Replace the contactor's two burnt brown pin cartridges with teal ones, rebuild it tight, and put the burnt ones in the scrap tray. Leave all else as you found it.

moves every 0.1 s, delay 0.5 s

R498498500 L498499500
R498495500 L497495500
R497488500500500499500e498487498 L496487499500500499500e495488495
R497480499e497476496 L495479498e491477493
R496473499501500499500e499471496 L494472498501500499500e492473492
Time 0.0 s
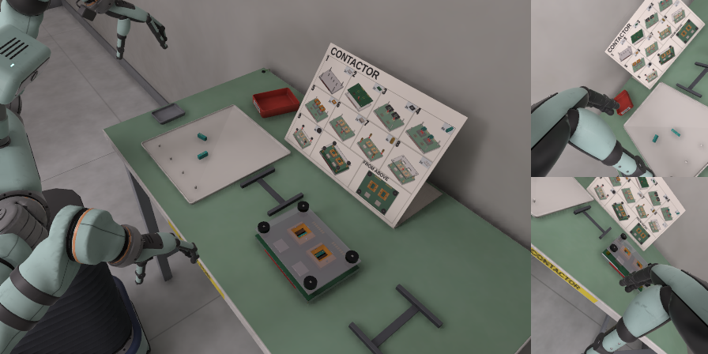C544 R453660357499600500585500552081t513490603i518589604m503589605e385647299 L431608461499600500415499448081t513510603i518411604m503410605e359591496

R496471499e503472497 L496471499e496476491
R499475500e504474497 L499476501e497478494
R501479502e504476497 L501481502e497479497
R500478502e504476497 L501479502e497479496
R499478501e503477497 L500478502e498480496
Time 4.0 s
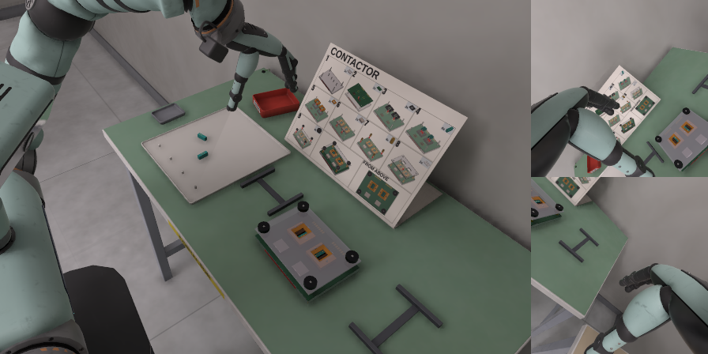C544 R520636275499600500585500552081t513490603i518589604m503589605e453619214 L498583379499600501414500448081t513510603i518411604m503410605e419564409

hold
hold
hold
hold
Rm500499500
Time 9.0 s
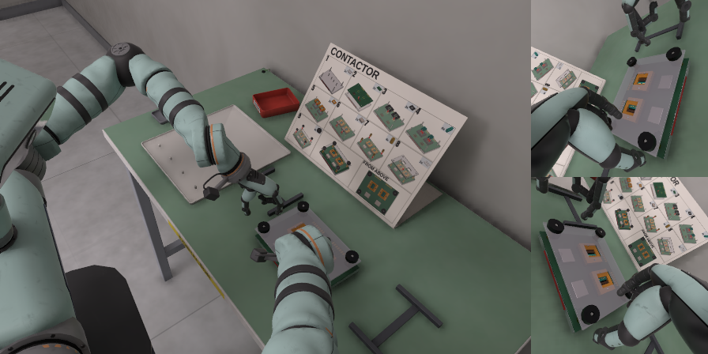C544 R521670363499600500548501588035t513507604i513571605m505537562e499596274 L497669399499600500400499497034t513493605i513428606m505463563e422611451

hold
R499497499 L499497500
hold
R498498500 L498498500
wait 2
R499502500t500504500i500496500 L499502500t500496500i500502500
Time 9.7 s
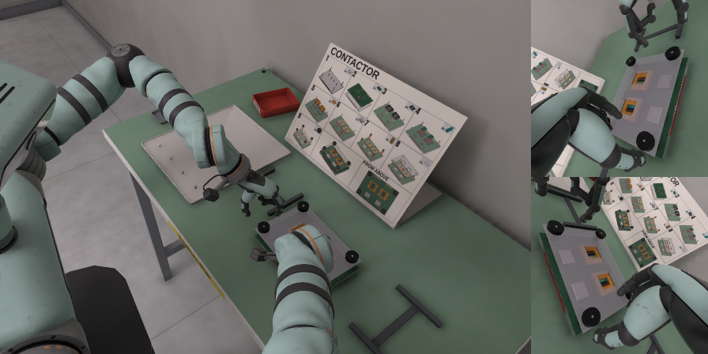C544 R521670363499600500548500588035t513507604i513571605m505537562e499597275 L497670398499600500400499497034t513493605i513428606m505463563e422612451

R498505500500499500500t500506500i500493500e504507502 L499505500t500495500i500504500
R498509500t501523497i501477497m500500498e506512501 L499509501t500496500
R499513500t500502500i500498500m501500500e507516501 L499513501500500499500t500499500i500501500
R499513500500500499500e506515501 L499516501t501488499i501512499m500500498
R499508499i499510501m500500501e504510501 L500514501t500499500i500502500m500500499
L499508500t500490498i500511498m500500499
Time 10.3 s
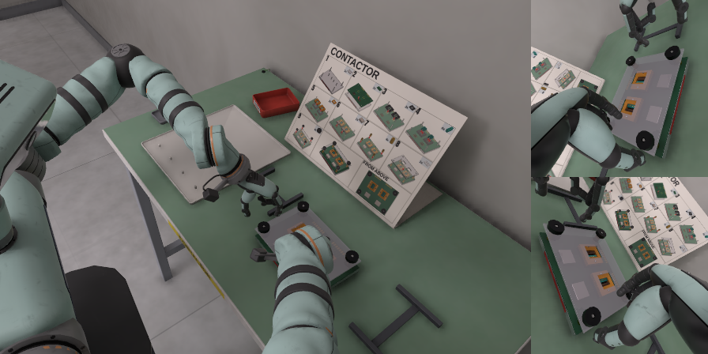C544 R521671363499600500548500588032t513508604i513569605m505537562e499597275 L497670398499600500400499497032t513491605i513429606m505463563e422612451

Lt499505500i499495500m500500501
hold
hold
Li500498500
R499498500
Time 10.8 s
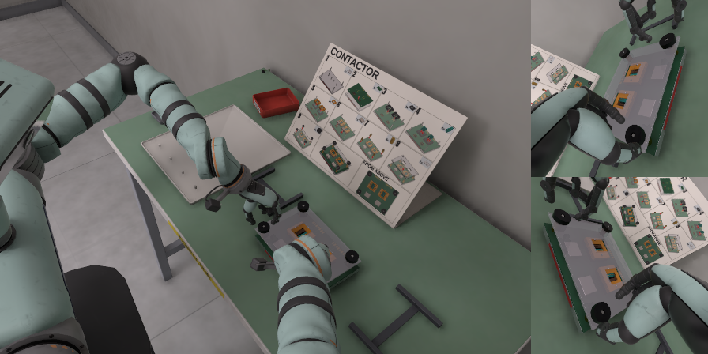C544 R521676363500600500547500588026t513512604i513566605m505537562e502603274 L497678399500600500400500497020t513483604i513438605m505463562e423617452

R500492496e498495499
R501485491500501500500e494487495
R502480484499502500500e491483490
R503477479499503500500e489486483
R506481473500503500500e489489478
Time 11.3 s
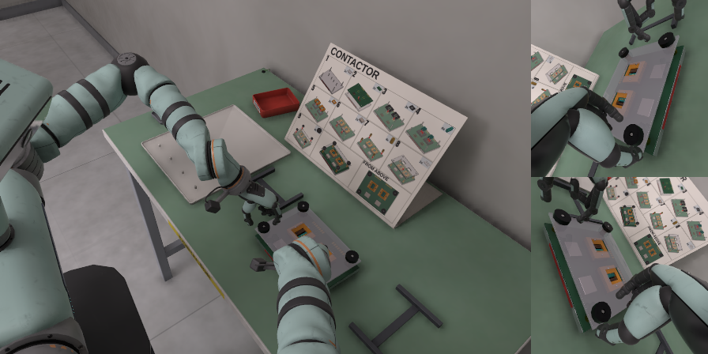C544 R521676363500600500547500588027t513512604i512566605m505536562e502603274 L497678399500600500400500497027t512488604i513434605m505463563e423617452

R509488467500502500500e490496474
R509489465499502500500e490500471
R507492465499502500500e489504473
R507493468499502500500e489503476
R506494473499502500500e491505479
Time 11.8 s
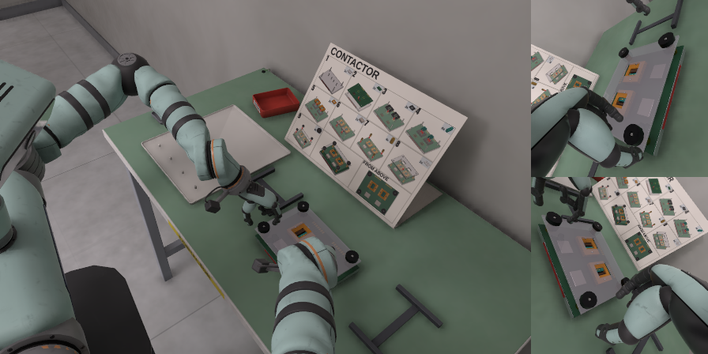C544 R523668355500600500550500587027t513512604i512566605m505537562e498597269 L497679399500600500400500497027t512488604i513434605m505463563e423617452

R504495480
R502497487500501500500
R500497494
R499498498
hold
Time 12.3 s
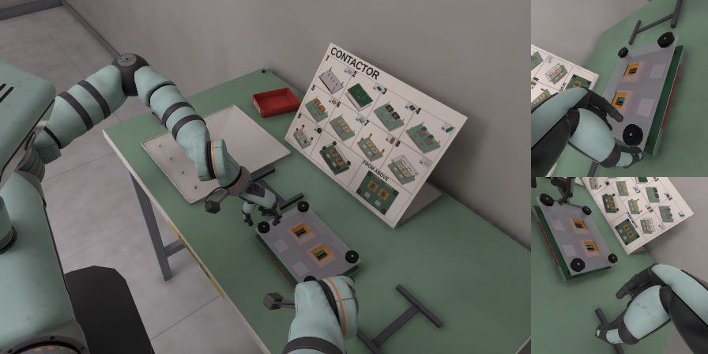C544 R528664337500600500553500585027t513512604i512566605m505537562e491597252 L497678399500600500400500497027t512488604i513434605m505463563e423618452

hold
hold
R499498499
R502496495499501499500
R505494490499503498500
R507493484500505498500e494499492
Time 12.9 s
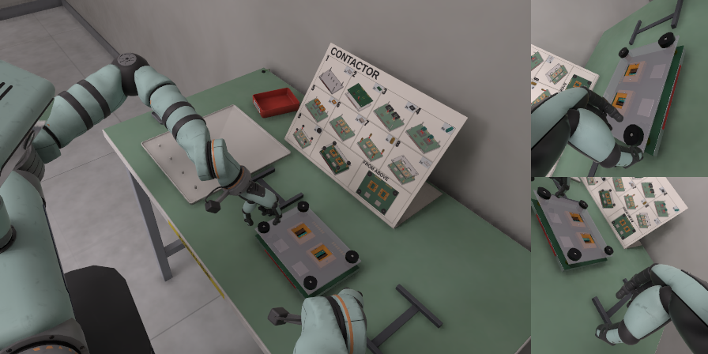C544 R529663331500600500554500584027t513512604i512566605m505537562e489599247 L497678399500600500400500497027t512488604i513434605m505463563e423617452

R509492479500506497500e492500489
R510491476499507497500e491503487
R511493474500508497500e491507485
R510495474501508498500
R508497475501508499500
R507501479502508500500e495521485
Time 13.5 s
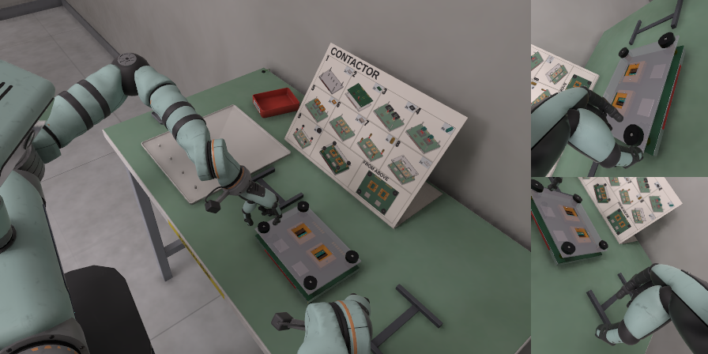C544 R532662327502600499558500582027t513512604i512566605m505537562e487599244 L497678399500600500400500497027t512488604i513434605m505463563e423617452

R505505485504507502500e499527487
R503509495505505503500e504531491
R500511505505503504500e509530497
R497514514505501504500e514532504
R495513526505499504500e519532510 Le501501499
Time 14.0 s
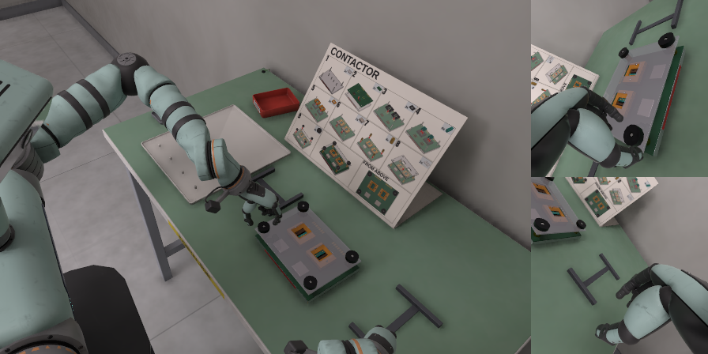C544 R538659313506600500569496572027t513512604i512566605m505537562e481605234 L497678399500600500400500497027t512488604i513434605m505463563e423617452

R493512536504497505500e524533517
R490508544503494504500e527529524
R487506548502492503500e528523530
R483502550500490501500e528515534
R480500549499489499500e527510536
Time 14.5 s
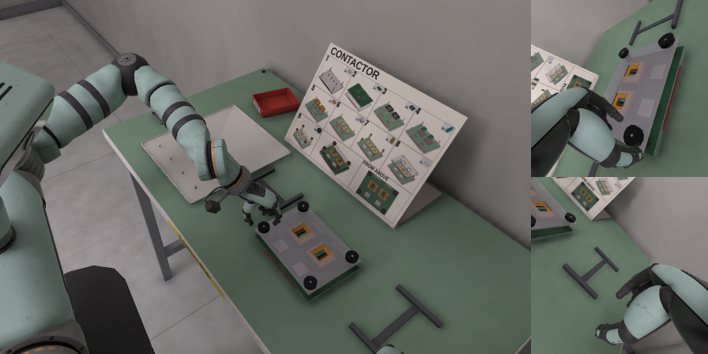C544 R540665312499600509575495566027t513512604i512566605m505537562e484622230 L497678399500600500400500497027t512488604i513434605m505463563e423617452

R479497547498490498500e525503537
R479495542497490497500e522498537
R481494536496491496500e518495534
R483494529496492496500e514493530
R485494523497493496500e510493525
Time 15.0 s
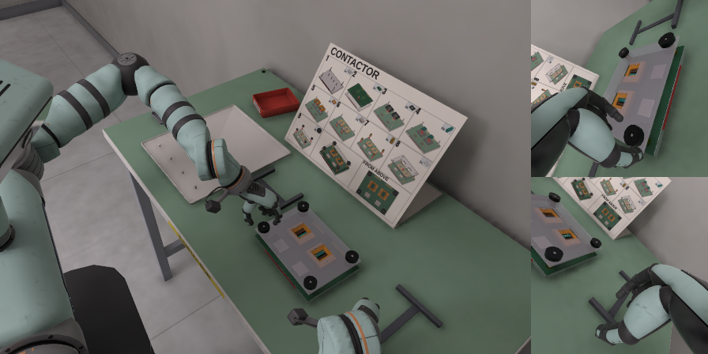C544 R533671339491599511565498576027t513512604i512566605m505537562e501636248 L497678399500600500400500497027t512488604i513434605m505463563e423617452

R487495517498495496500e507494520
R491496512498497497500e505495515
R495497506499498499500 L499499500
R498497502
hold
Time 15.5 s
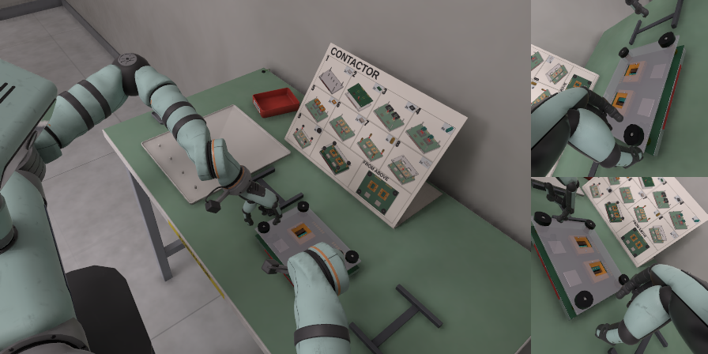C544 R524670358495600503552500585027t513512604i512566605m505537562e509634263 L497678399500600500400500497027t512488604i513434605m505463563e423617452

hold
R499499500
R499501500 L499499500
R499504500 L499500500
R498508500 L499501500
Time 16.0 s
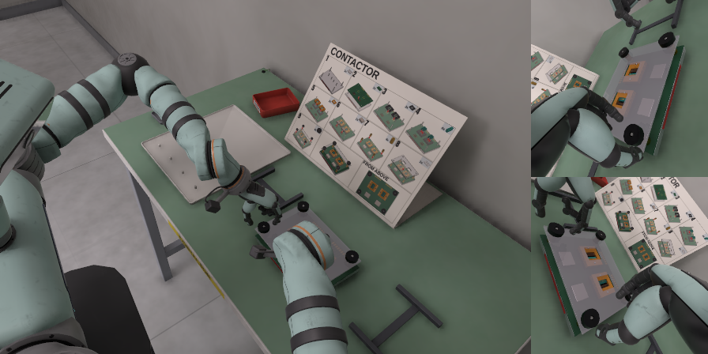C544 R521669363499600500547501588027t513512604i512566605m505537562e511631269 L497678399500600500400500497027t512488604i513434605m505463563e423617452

R498510500 L498502500
R499511500 L498503500
R499512500 L499503500
R499513500 L499503500
R499513500 L499503500
R498511500 L499502500
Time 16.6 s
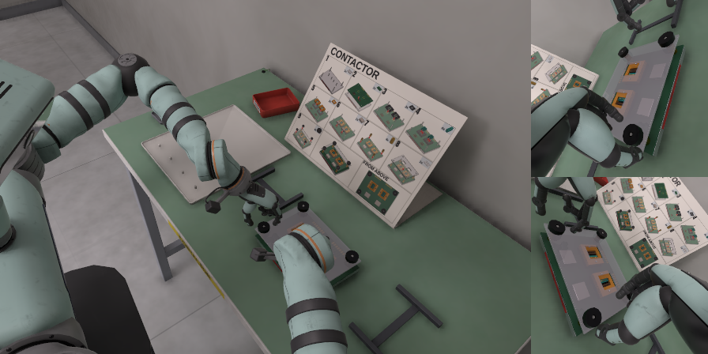C544 R521672363499600500547500588027t513512604i512566605m505537562e511633269 L497679399500600500400500497027t512488604i513434605m505463563e423618452

R498509500 L499501500501501499500
R498506500 L499501500
R499503500 L499500500500500500500
hold
L499499500
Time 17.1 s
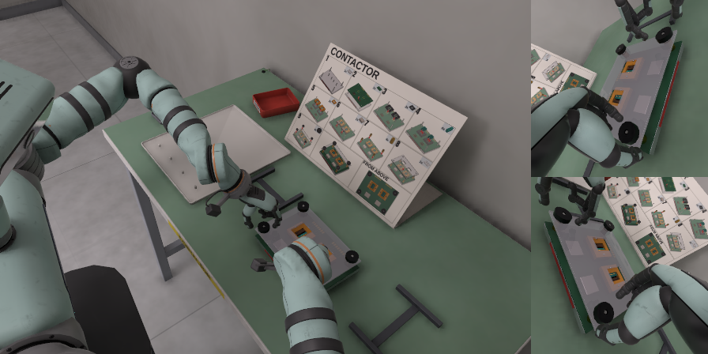C544 R521679364499600500547501588027t513512604i512566605m505537562e511637269 L497681399500600500400500497027t512488604i513434605m505463563e423620452

hold
hold
Rt500503500i500497500
Rt500506500i500495500
hold
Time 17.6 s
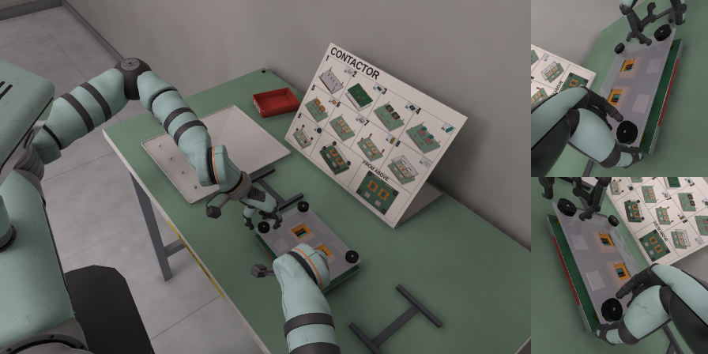C544 R521682364499600500547500588027t513512604i512566605m505537562e511639269 L497682399500600501400500498027t512488604i513434605m505463563e423620452

Rt500505500i500496500
Rt500504500i500496500
Rt500504500i500496500
Rt500504500i500496500
Rt500504500i500496500
Rt500504500i500496500
Rt500501500i500498500
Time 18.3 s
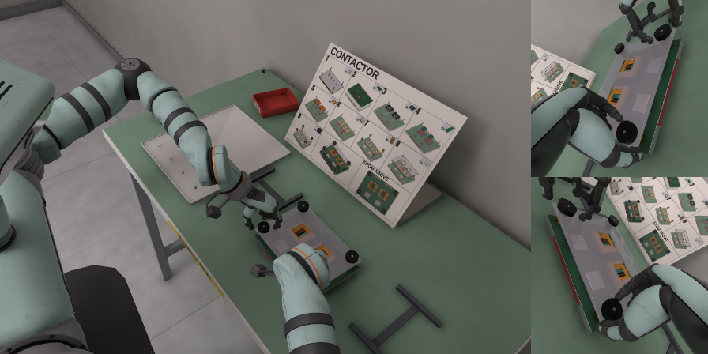C544 R521682364499600500547500588019t513518604i513561605m505536562e511639269 L497682399500600501400500498027t512488604i513434605m505463563e423620452

Rt500506498i501494498m500500499
Rt501511497i502489497m500500497
Rt501513496i502487496
Rm500500497
Rm500500497
hold
Rm500500497
Lt500496500i500503500
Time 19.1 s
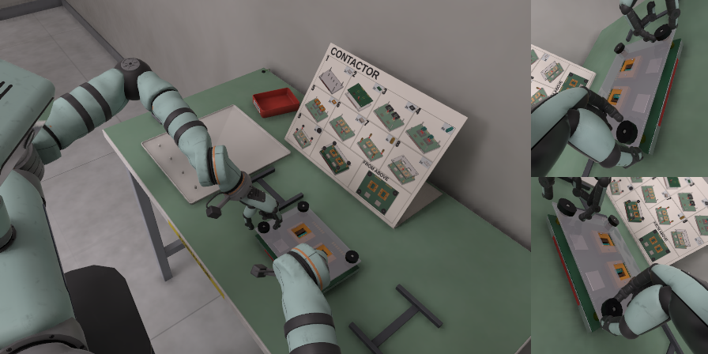C544 R521682364499600500547500588011t513523604i513557605m505537560e511639269 L497682399500600501400500498027t512488604i513434605m505463563e423620452

Lt500494500i500505500
Rm500500498 Li500505500
Lt500496500i500505500
Lt500496500i500505500
Rm500501499 Lt500496500i500505500
Lt500496500i500505500
Lt500496500i500501500
Lt500501500i500501500
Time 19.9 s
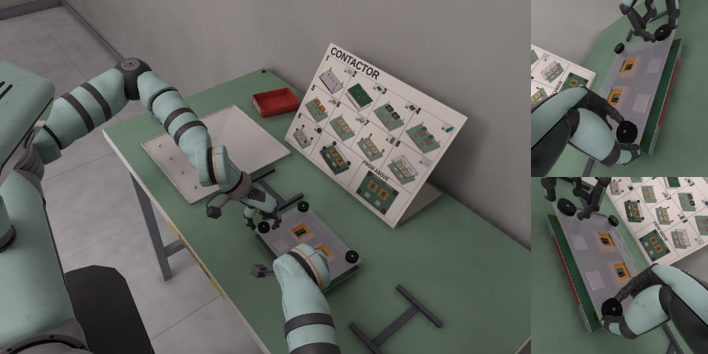C544 R521682364499600500547500588011t513523604i513556605m505537555e511639269 L497682399500600501400500498020t512483604i513438605m505463563e423620452

Lt501496499i501506499m500500499
Lt501490497i502512497m500500497
Lt501487497i502515496
Lm500500497
Lt501487497m500500497
hold
Lm500500497
hold
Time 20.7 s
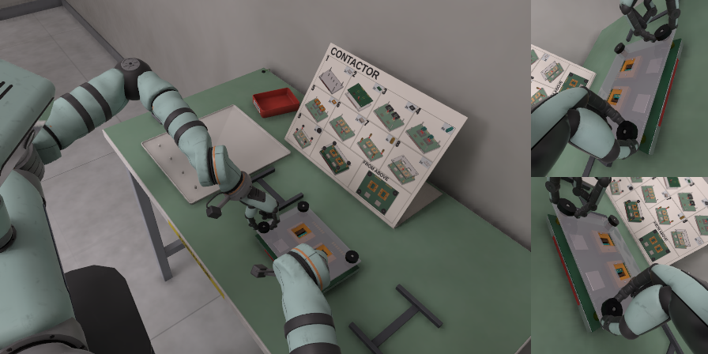C544 R521682364499600500547500588011t513523604i513556605m505538553e511639269 L497682399500600501400500498012t513478604i513444605m505463560e423620452

hold
Lm500500498
hold
hold
Lm500499498
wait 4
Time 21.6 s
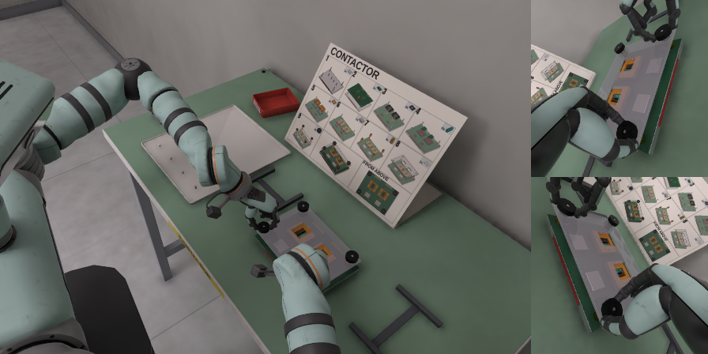C544 R521682364499600500547500588011t513523604i513556605m505538553e511639269 L497682399500600501400500498011t513477604i513444605m505463554e423620452

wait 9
L498498500500496500500
L498498500500490500500
L499498499500487500500
L499498500500485500500
L499498500500485500500
L499499500500485500500
L498499500500485500500
L498498500500485499500
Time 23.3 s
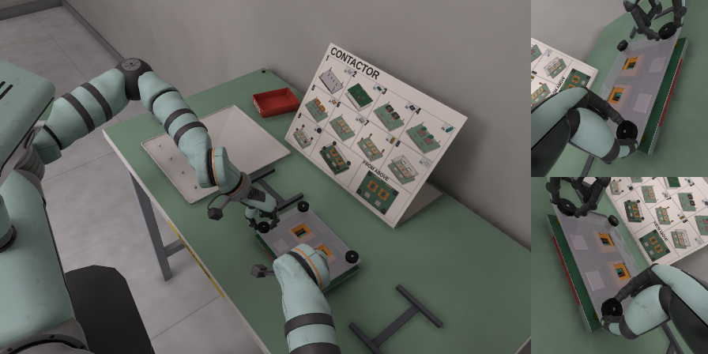C544 R521682364499600500547500588011t513523604i513556605m505538553e511639269 L497682399500600501400500490012t513477604i513443605m505462553e424620451

L499498500501485500500
R498498500 L499498500500485500500
L498498500500485500500
L498498500500485500500t504487496
L499499500500485500500
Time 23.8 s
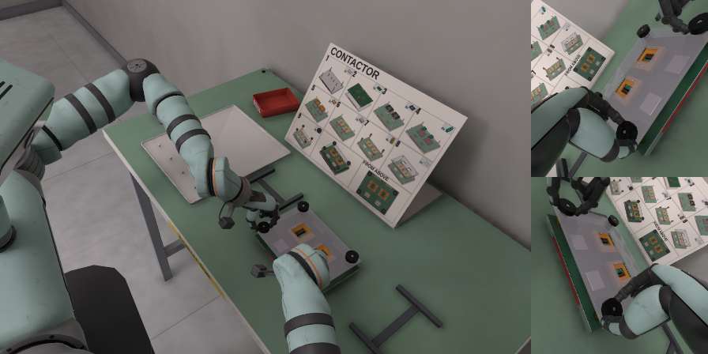C544 R521682364499600500547500588011t513523604i513556605m505538553e511639269 L497682399500600500408500460012t512477604i513444605m505462553e430617446

L499498500500485500500
L498498500501485500500
L499498500501485500500
L499498500500485500500
L499498500500485500500
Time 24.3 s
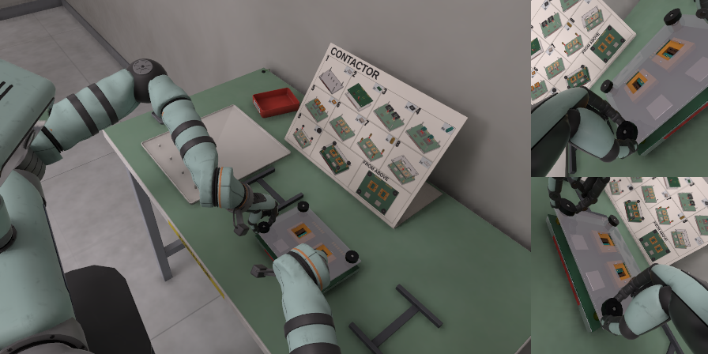C544 R521682364499600500547500588011t513523604i513556605m505538553e511639269 L497682399500600500422500437012t512477604i513444605m505462553e434615441

L499498500500489500500
L499498500500495499500
hold
L498498500500500500500
hold
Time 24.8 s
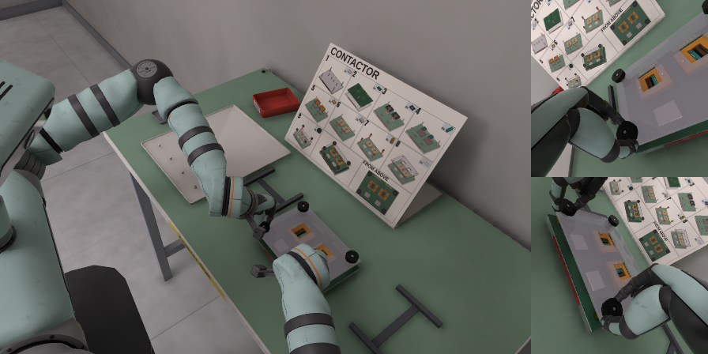C544 R521682363499600500547500588011t513523604i513557605m505538553e511639269 L497682399499600500443500418012t513478604i513444605m505462553e439611434

hold
Lt501493499i500507499
Lt499500500i500501500
Lt500501500i500499500
Lt500502500i500499500
Lt501502500i501498500
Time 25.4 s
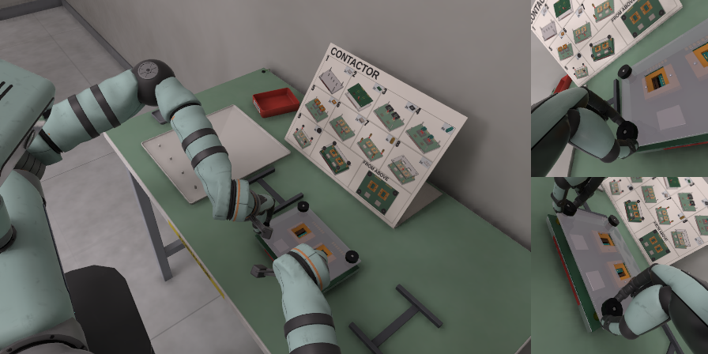C544 R521682363499600500547500588011t513523604i513557605m505538553e511639269 L497682399500600500452500412012t513478604i513444605m505462553e441610431

Lt501503500i501498500
Li500497500
Lm500501503
Lm500500505
Lm500500505
Lm500500505
Lm500500504
Lm500501504
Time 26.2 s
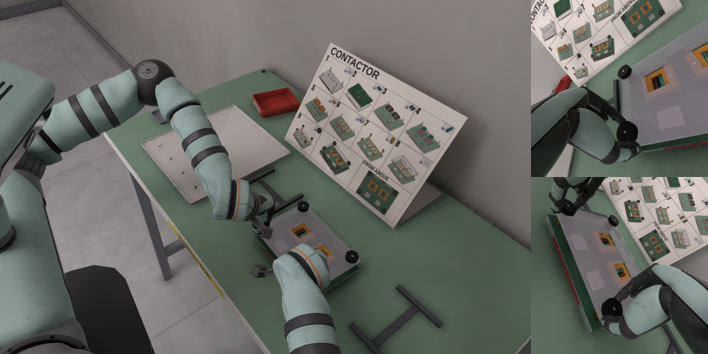C544 R521682363499600500547500588011t513523604i513557605m505538553e511639269 L497682399500600500452500412018t513482604i513440606m505462553e441610431

hold
hold
hold
hold
L498499500500507500500
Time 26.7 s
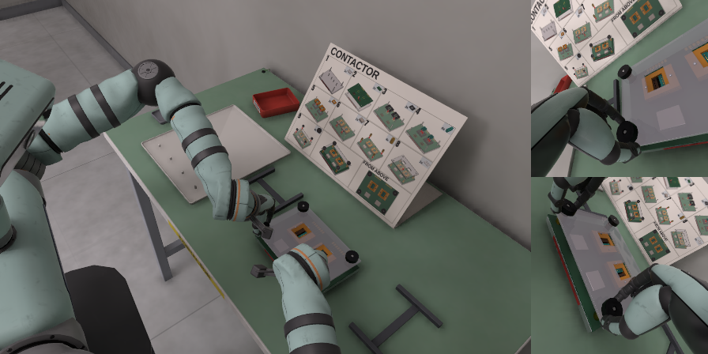C544 R521682363499600500547500588011t513523604i513557605m505538553e511639269 L497682399500600500452500412019t513482604i513439606m505463560e441610431

L498499500500519500500
L499498501500527500500
L499498501500530500500
L498499501500530499500
L498499501499530499500
L498499500499530500500
L498499500500530500500
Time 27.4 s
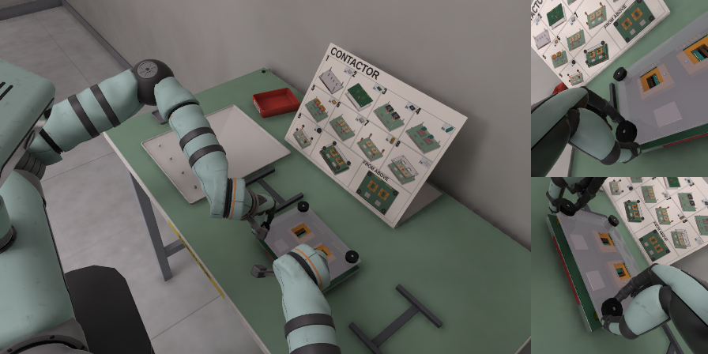C544 R521682363499600500547500588011t513523604i513557605m505538553e511639269 L497682399499600501441500420019t513482604i513439606m505464562e439611434

L498499500500531500500
L499498500499530500500
L499498500499530500500
L499499500499530500500
L499499501500530500500
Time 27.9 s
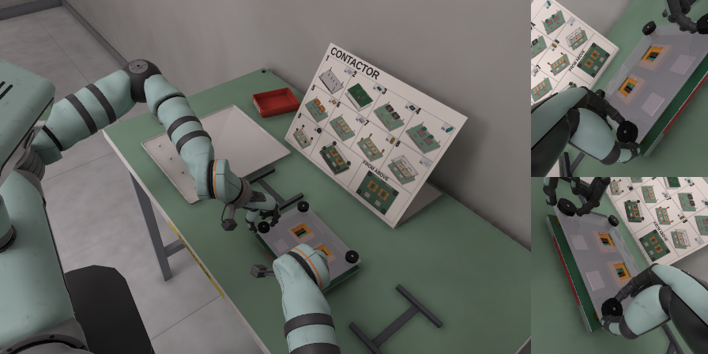C544 R521682363499600500547500588011t513523604i513557605m505538553e511639269 L497682399500600501406500465019t513482604i513439606m505464562e429619447

L499498501500530500500
Rt500510498i501490498m500500499 L499499500499530500500
L499499500499530500500
L499498500500531500500
Rt501511497i502488497 L499499500500531500500
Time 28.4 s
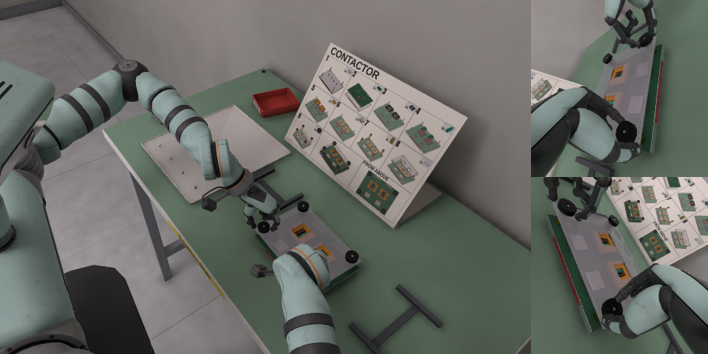C544 R521682364499600500547500588008t513525603i513554604m505538553e511639269 L497682399500600501403500522019t513482604i513439606m505464562e421623454

L499499499500524500500
hold
L499498499500502500500
hold
hold
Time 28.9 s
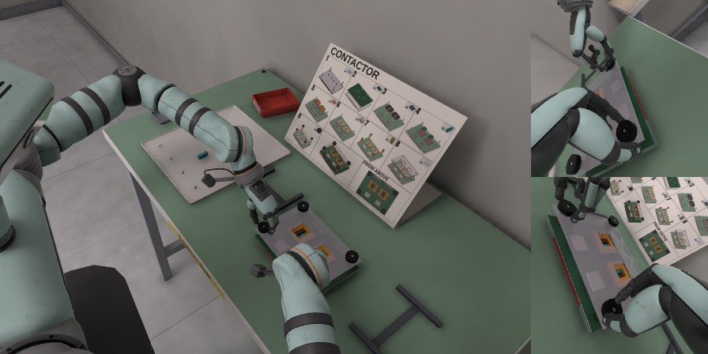C544 R521682364499600500547500588006t513527604i513553605m505538552e511639269 L497682399500600501431499572019t513482604i513439606m505464562e420627455

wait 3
Lt500495500i500507499
hold
Li500506500
Lt499500500i500501500
Lt500495499i501505499
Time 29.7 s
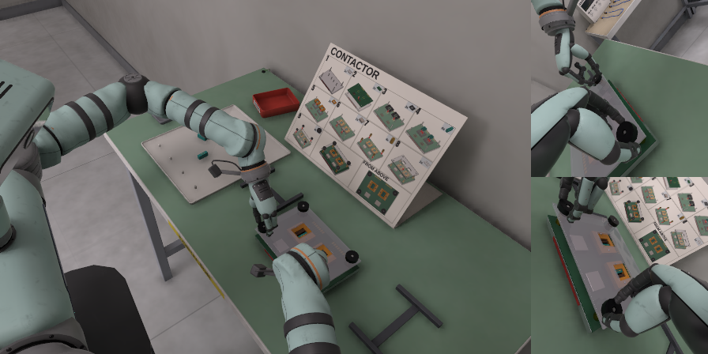C544 R521682364499600500547500588006t513527604i513553605m505538552e511639269 L497682399500600501448500585019t513482604i513439606m505464562e422631453

Lt500490498i501510497m500500498
Lt501487497i502514496m500500497
hold
Lt501487496i502514496m500500497
Lm500500497
hold
Lm500500497
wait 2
